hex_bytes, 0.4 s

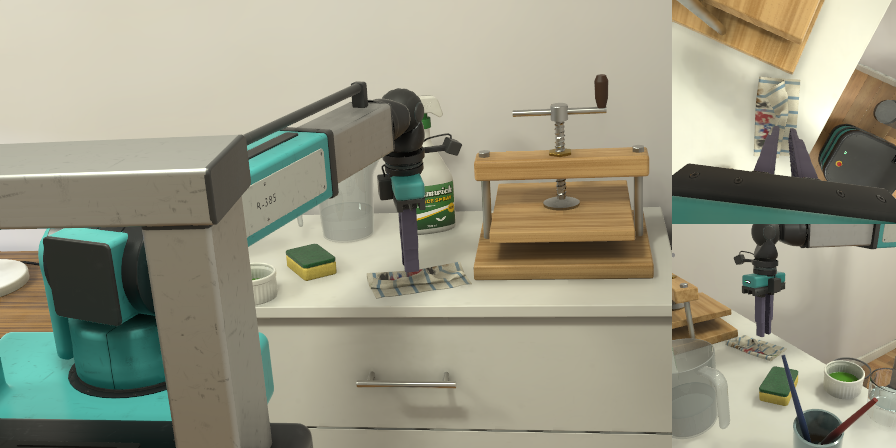R 65 694 1786, 0 100 7, 7 7 -99, 18. Camera 1565, -3 33 94, 100 9 0

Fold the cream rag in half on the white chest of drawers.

9535AA7887687F9769E78
